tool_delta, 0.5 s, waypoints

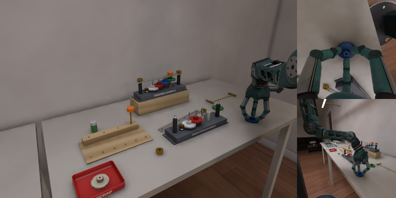R 453 432 771, 0 100 0, -50 0 -87, 29, tips 0 -23 152, 20 12 153, -20 12 153. Base. Camera 1257, -1 40 92, 100 3 0

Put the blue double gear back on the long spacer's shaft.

R500500504500500500489t500505500i495497500m505497500 B500500500
